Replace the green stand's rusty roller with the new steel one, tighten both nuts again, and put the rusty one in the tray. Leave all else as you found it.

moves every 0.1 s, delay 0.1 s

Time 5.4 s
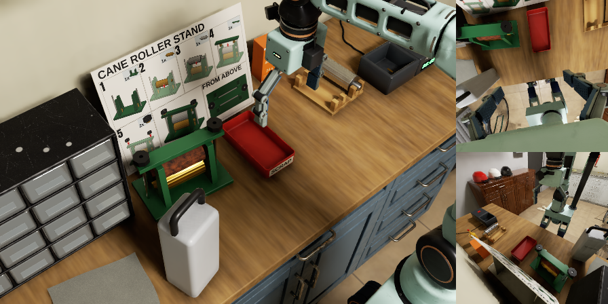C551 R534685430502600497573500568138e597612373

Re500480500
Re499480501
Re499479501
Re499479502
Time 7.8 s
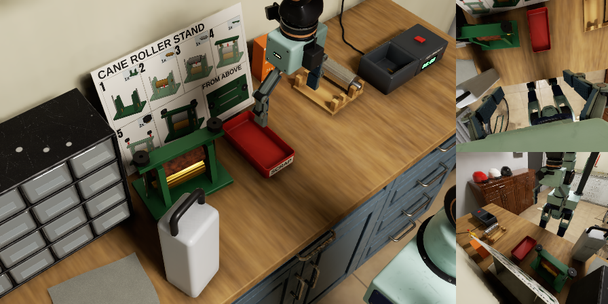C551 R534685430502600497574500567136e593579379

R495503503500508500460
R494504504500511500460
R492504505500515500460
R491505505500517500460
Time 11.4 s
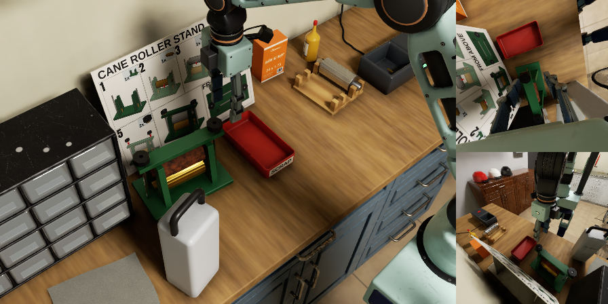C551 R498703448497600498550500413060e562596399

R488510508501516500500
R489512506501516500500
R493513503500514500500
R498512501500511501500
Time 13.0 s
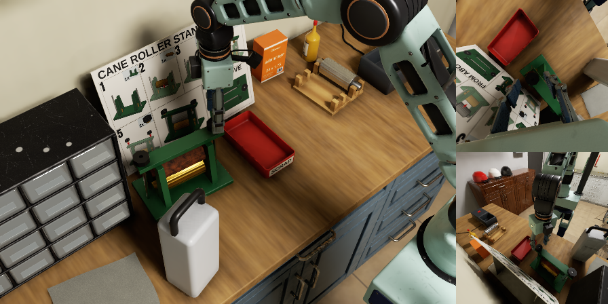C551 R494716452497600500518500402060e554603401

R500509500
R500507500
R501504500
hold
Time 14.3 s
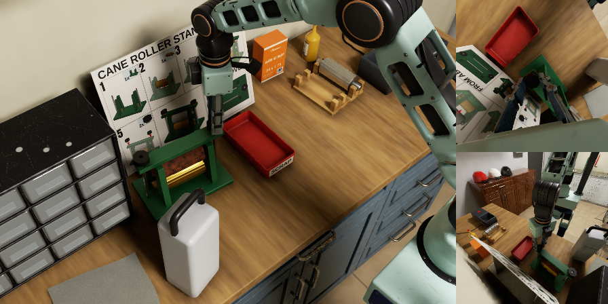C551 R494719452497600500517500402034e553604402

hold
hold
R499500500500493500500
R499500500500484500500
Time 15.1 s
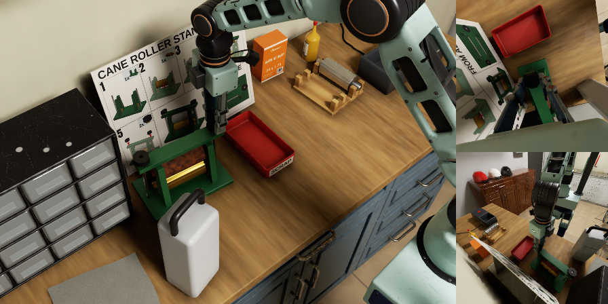C551 R494719451497600498565500424034e556604405

R500500499500465500500
R500500499500465500500
R500500499500465500500
R500500499500465500500
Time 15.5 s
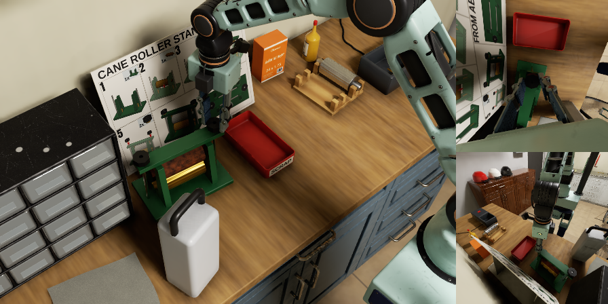C551 R495719451499600497595500468034e558605408

R500500499500465500500
R500500499500467500500
R500500499500473500500
R501500499500480500500
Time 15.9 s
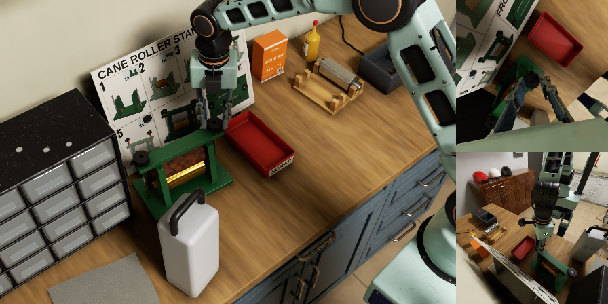C551 R496719451500600497600500508034e560605411

R501500499500490500500
R501500499500497500500
hold
hold
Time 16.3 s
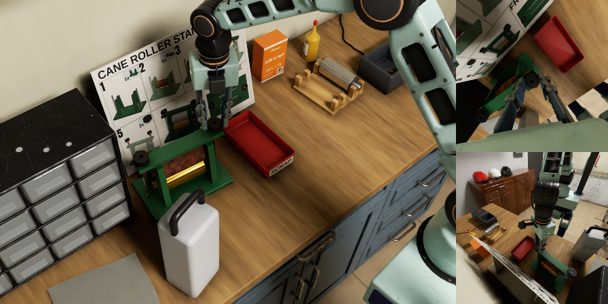C551 R496719451500600497598500518034e561605412

R501500499500491500500
R501500499500479500500e506501507
R501500499500468500500
R501500499500459500500
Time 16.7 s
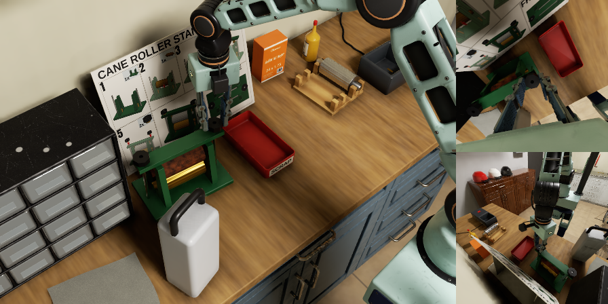C551 R497719451502600497586500552034e563606414

R501500499500455500500
R501500499500454500500
R502500499500453500500
R502499500500453500500
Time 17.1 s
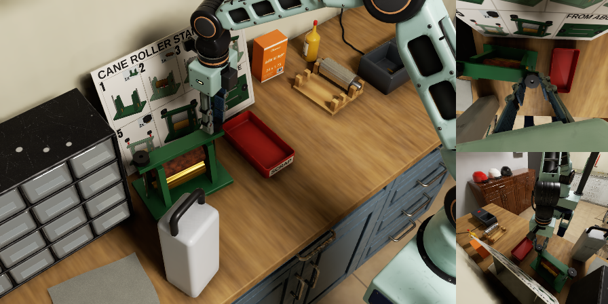C551 R497719452503600499532500595034e566607418

R502499500500454500500e510506513
R502499500500454500500
R502499500500454500500
R502499501500454500500
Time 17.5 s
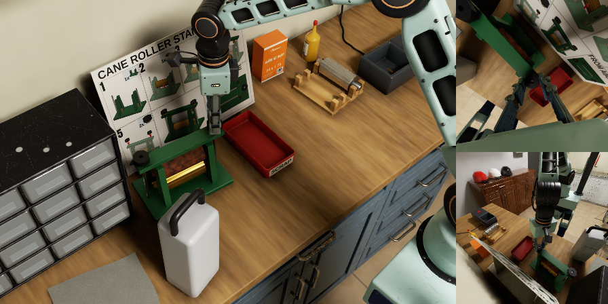C551 R497719453503600501472500596034e569610423

R502499501500454500500
R502499501500453500500
R501499502500453500500
R501498502500454500500e508510513
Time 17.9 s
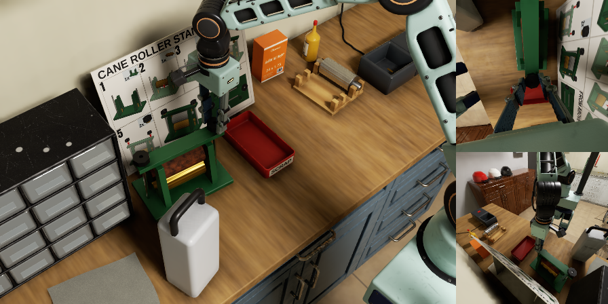C551 R496719454501600503412500548034e572613427

R501498502500454500500
R501498502500455500500
R500498502500463500500
R500498502500474500500
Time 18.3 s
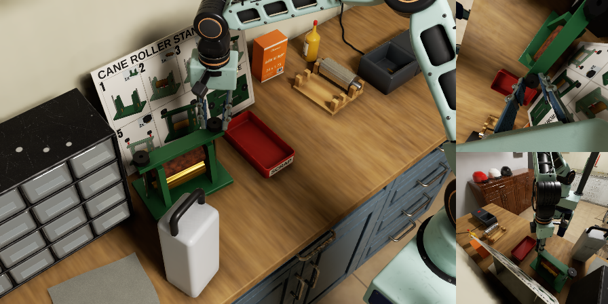C551 R495719454500600503400500495034e575616432

R500498502500486500500
hold
hold
R500498502500493500500
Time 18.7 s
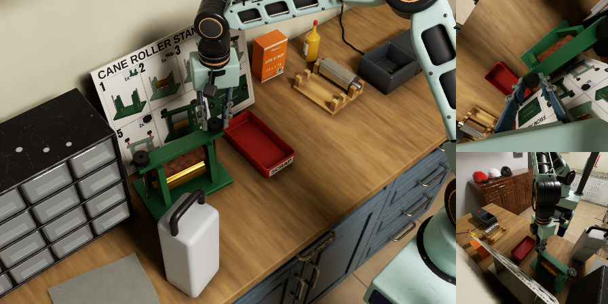C551 R495719454499600503402500481034e576617432

R500497502500485500500
R500497502500476500500
R500497502500469500500
R500496502501466500500e504509508
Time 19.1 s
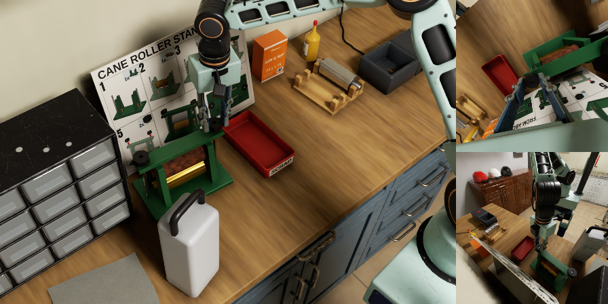C551 R494719454498600502417500444034e577619434

R499496502501467500500
R499496501500473500500
R499496501501481500500
R499496501501490500500
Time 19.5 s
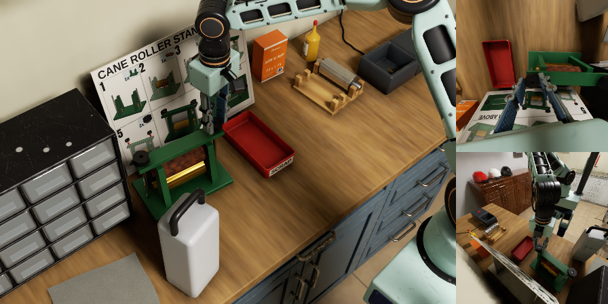C551 R494719454498600502440500420034e579622437

hold
hold
R499496501501500500514
R499496501501500500512
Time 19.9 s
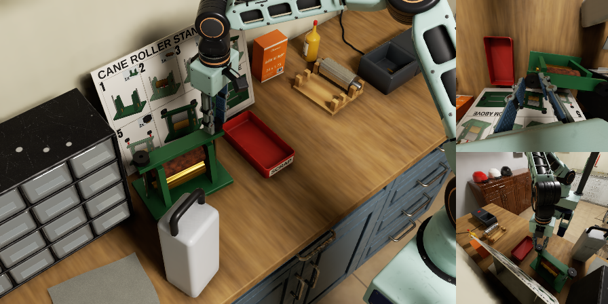C551 R494719454497600502443500418035e579622437

hold
R500500500500501500500
R500500500500502500500
R500500500500511500500
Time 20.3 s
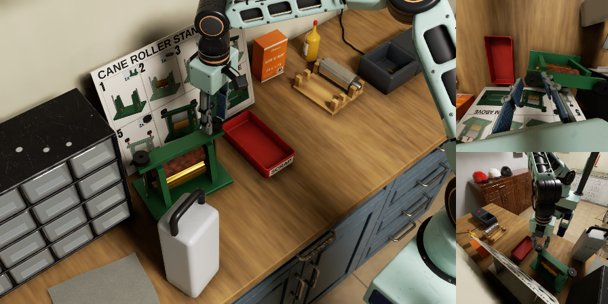C551 R494718454497600502441500420046e579622437

R500500499500521500500
R500501500500534500500
R500501500500544500500
R500500500500547500500
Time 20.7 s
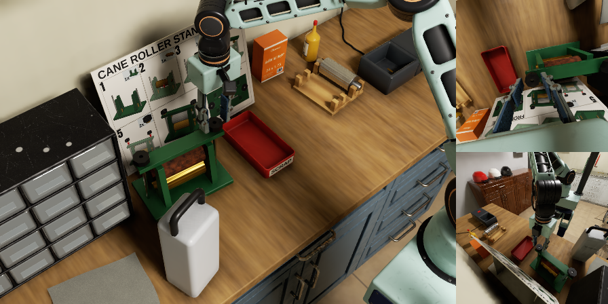C551 R495718455499600503407500462046e577618434

R500500500500548500500e495492492
R500500500500549500500
R500500500500549500500
R500499500500548500500
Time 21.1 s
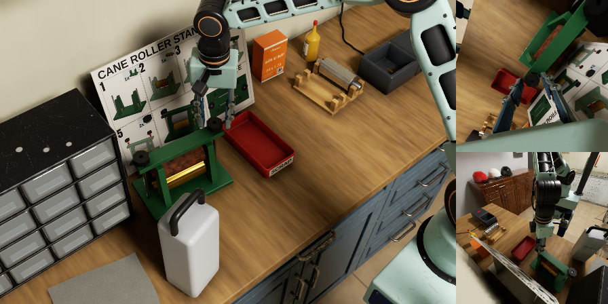C551 R496718455501600503403500525046e574614429

R500500500500549500500
R500500500500549500500
R500501499500549500500
R500500499500548500500e494494492
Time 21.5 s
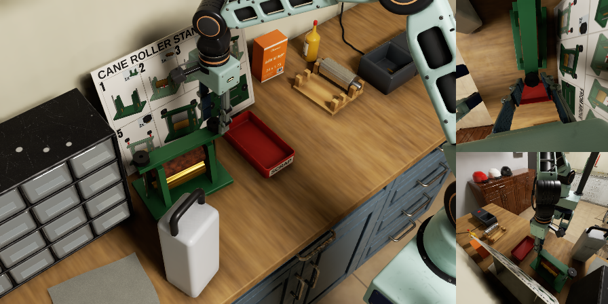C551 R497718454503600502445500584046e571610424

R500500500500548500500
R501500501500549500500
R500500500500548500500
R500501500500549500500
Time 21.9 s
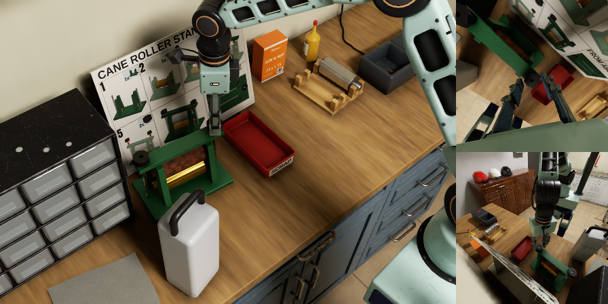C551 R498718452503600499514500599046e568608420

R500500500500549500500
R500500500500548500500
R500500500500549500500
R500500500500549500500
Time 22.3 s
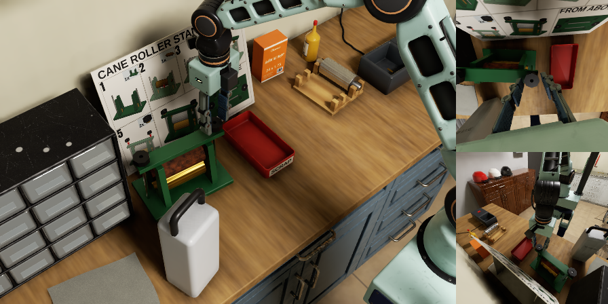C551 R497719451502600497577500564046e564606415

R500500500500549500500e494498491
R500501500500548500500
R500501501500548500500
R499500501500548500500
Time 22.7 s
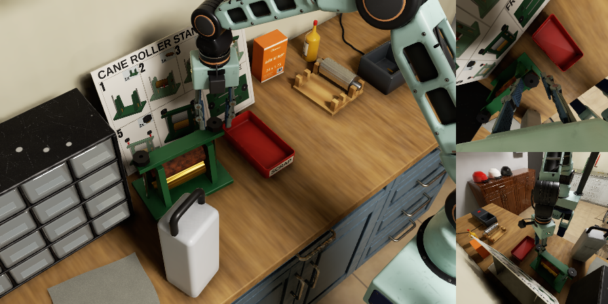C551 R496719450500600497600500496046e561605411

R499500500500548500500
R500500500500549500500
R501500500500549500500
R501500500500548500500
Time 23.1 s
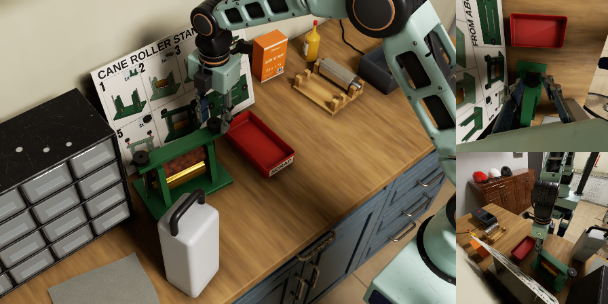C551 R494719451497600497571500430046e557604406

R500501499500546500500
R500501500501538499500e494500493
R500501500500528499500
R500500500500515500500
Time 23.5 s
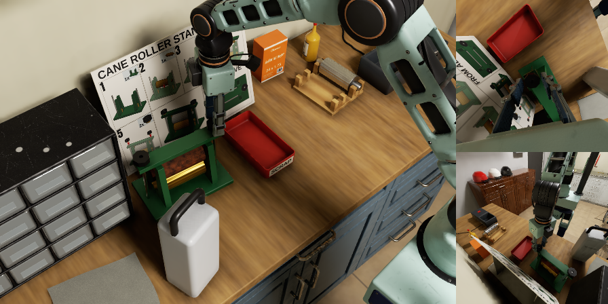C551 R493719452497600499522500402046e554604403

hold
hold
hold
R500500501500500500460
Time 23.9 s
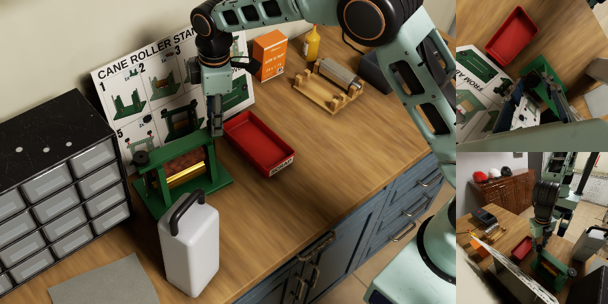C551 R493719452497600500518500402046e554604402

R500500500500500500460
R501500500500500500460
R500500500500500500464
hold
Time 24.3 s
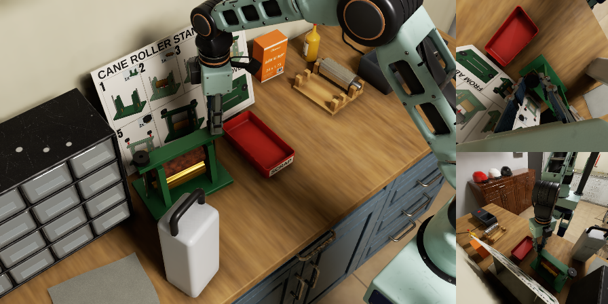C551 R493719452497600500517500402034e554604403

hold
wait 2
R500500500500490500500
R500500500500478500500
R500500500500466500500
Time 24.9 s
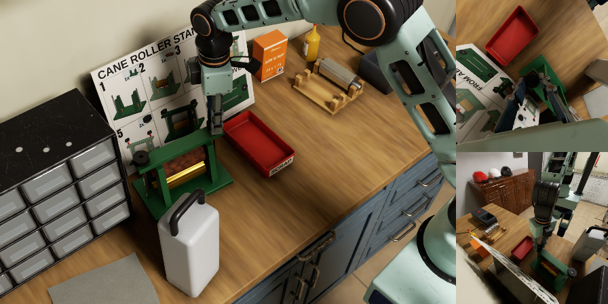C551 R493719452497600499528500404034e555604403

R500500500500456500500
R501500500500452500500
R501500500500451500500
R501500500500451500500
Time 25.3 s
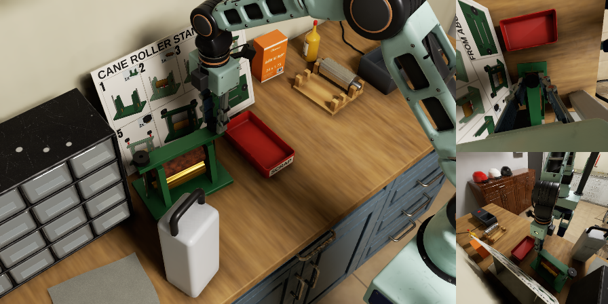C551 R494719451498600497586500448034e558604407

R500500500500452500500
R500500500500452500500
R500500500500451500500e511502513
R501500500500451500500
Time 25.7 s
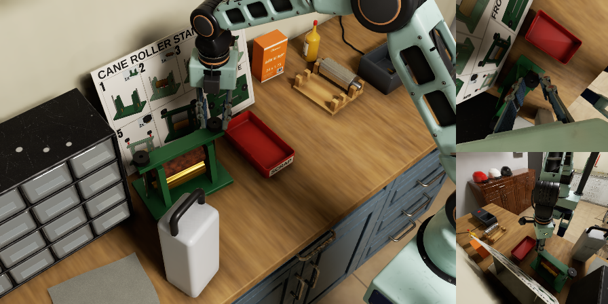C551 R496719450500600497600500509034e561605412

R501500500500451500500
R501499500500451500500
R501499500500451500500
R501499500500451500500
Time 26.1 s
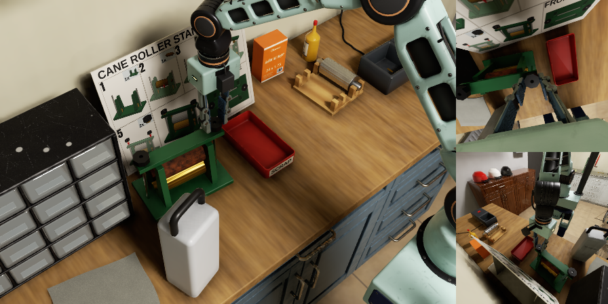C551 R497719451502600498561500579034e565607417

R501499500500451500500
R501499500500451500500
R501498501500452500500e510507514
R501498501500452500500
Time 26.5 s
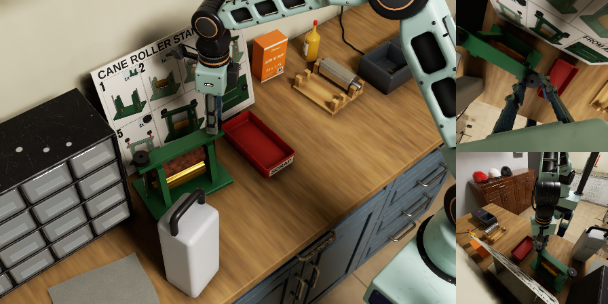C551 R498719452503600500501500600034e569609422

R501498501500451500500
R501498501500451500500
R501498501500451500500
R501498501500452500500
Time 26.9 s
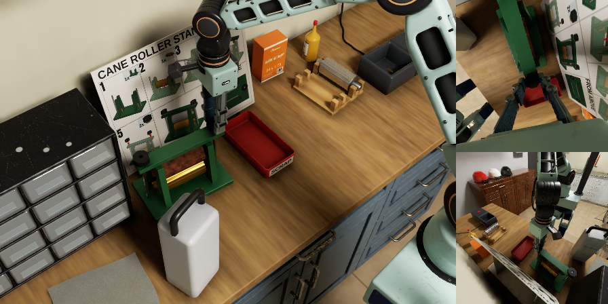C551 R497719454502600502434500575034e572612427

R501498501500452500500
R501498501500451500500e508510512
R501498501500451500500
R501498501500452500500
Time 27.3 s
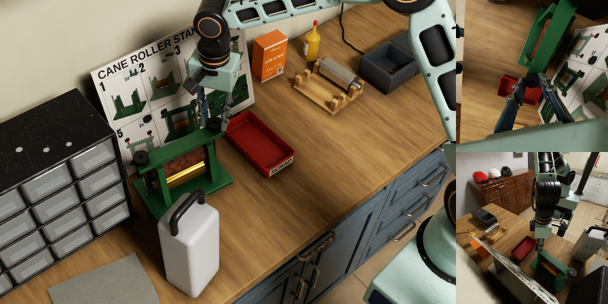C551 R495719455500600503400500502034e575616431

R501497501500452500500
R501497501500452500500
R501497501500453500500e506512510
R501497501500461500500
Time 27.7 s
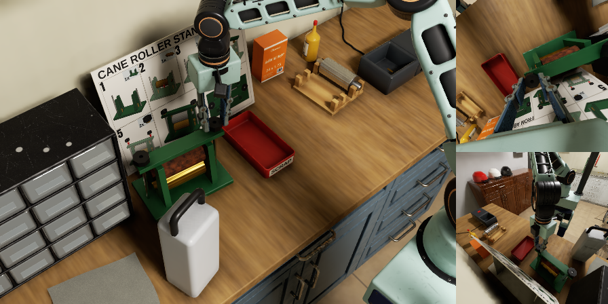C551 R494719454498600503418500443034e578620435

R501497501500472500500
R501497501500485500500
hold
hold
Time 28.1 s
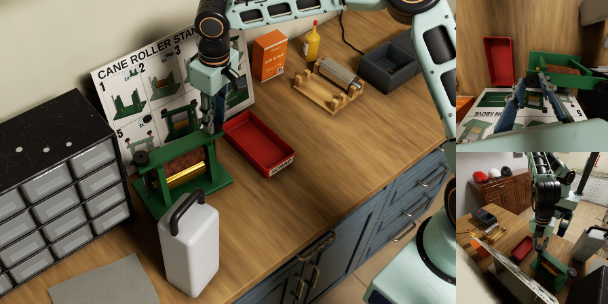C551 R494719454497600502443500418034e579622437

R501497501500501500514
R501497501500501500512
hold
hold
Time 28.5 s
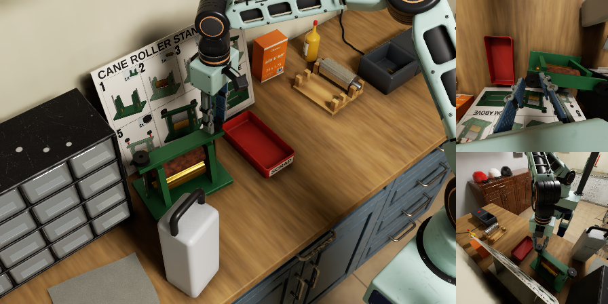C551 R494718454497600502443500418046e579622437

R499501499500502500500
R499500499500510500500
R500500499500521500500
R500500500500534500500
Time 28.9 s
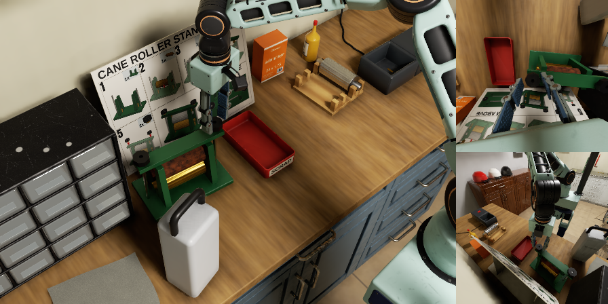C551 R494718454498600502431500428046e578621436

R500501500500544500500
R499500500500548500500e494491492
R500500500500548500500
R500500500500549500500
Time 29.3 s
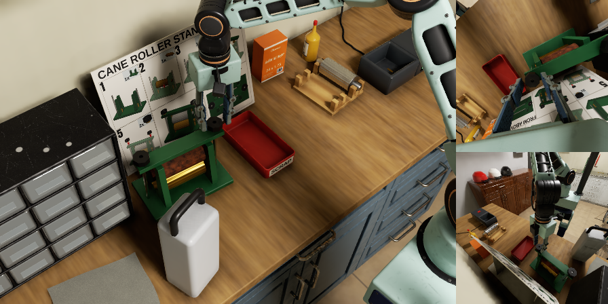C551 R495718455499600503402500480046e576616432

R500500499500549500500
R500500500500548500500
R500500500500548500500e494493491
R500500500500549500500
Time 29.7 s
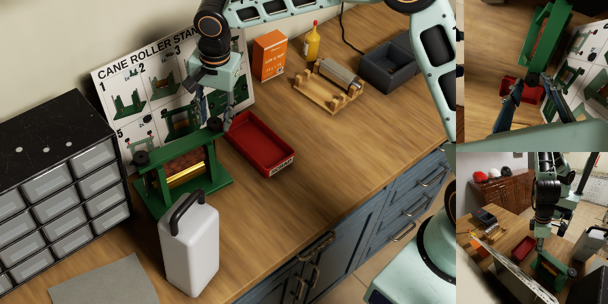C551 R497718455501600503414500550046e573612427

R500500500500549500500
R500500500500548500500
R500500499500548500500
R500500500500549500500
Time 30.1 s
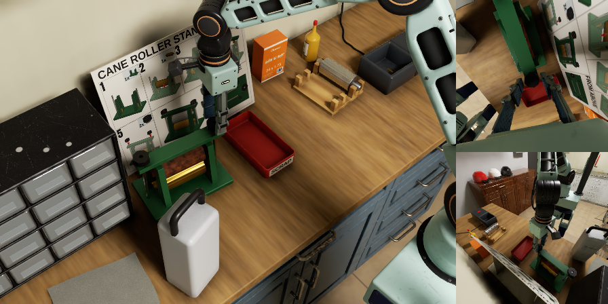C551 R498718453503600501478500598046e570609422

R500500500499549500500
R500500500499548500500e493496492
R500500500500549500500
R499500500500548500500
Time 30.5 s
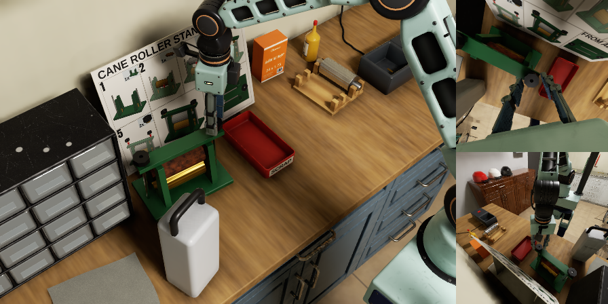C551 R498718452502600498541501591046e566607418

R499500500500548500500
R500500501500549499500
R500500500500548499500e493498491
R500500500500549500500
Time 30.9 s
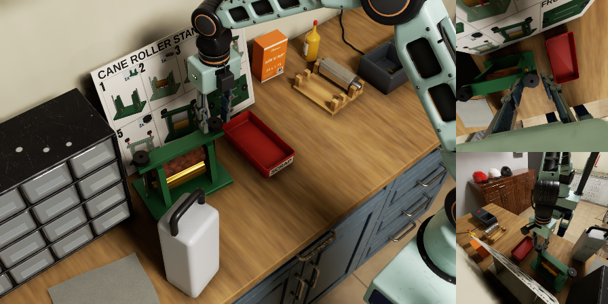C551 R497718451501600497591500540046e562605413

R500500500500549500500
R500500500500549500500
R500500500501548500500
R501500500501548500500
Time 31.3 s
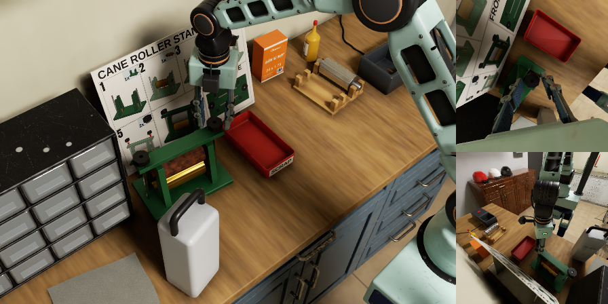C551 R495719451498600497592500460046e559604408

R500500500500548500500
R500501500500549500500
R500501500500547500500
R501500499500538500500
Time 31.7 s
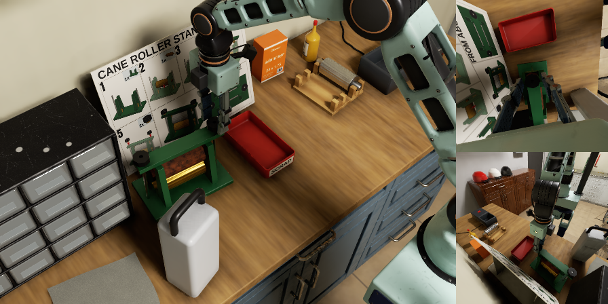C551 R493719451497600499543500410046e555604404

R501500500500528500500e498500497
R500500500500515500500
hold
hold
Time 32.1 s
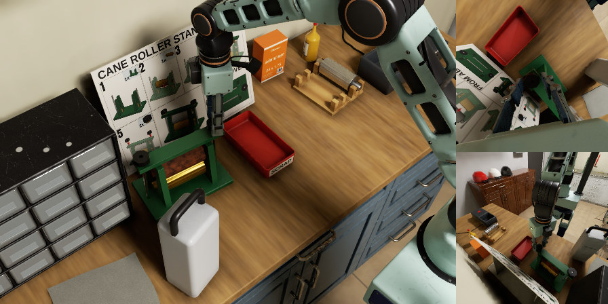C551 R493719452497600500517500401046e554604403

hold
R500500500500500500460
R500500500500500500460
R500500500500500500460
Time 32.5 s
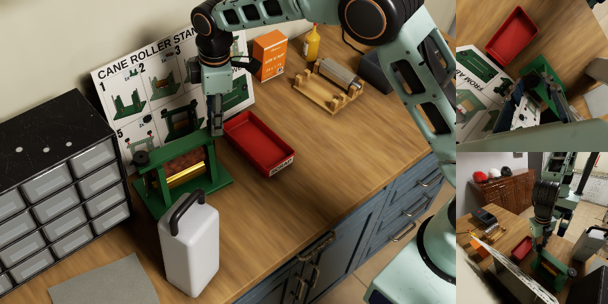C551 R493719452497600500517500402037e554604403

R500500500500500500462
hold
hold
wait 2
R500500500500490500500
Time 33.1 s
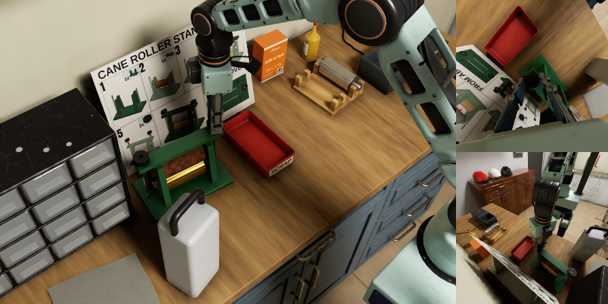C551 R493719452497600500517500402034e554604403

R500500500500478500500
R500500500500465500500
R500500500500456500500
R500500500500452500500
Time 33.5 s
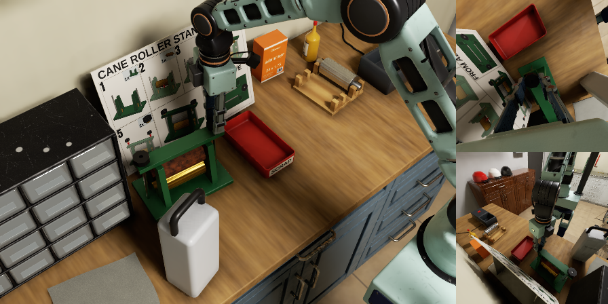C551 R494719451497600498554500416034e556604405

R500500500500452500500
R500500500500452500500
R500499500500451500500
R500499500500451500500
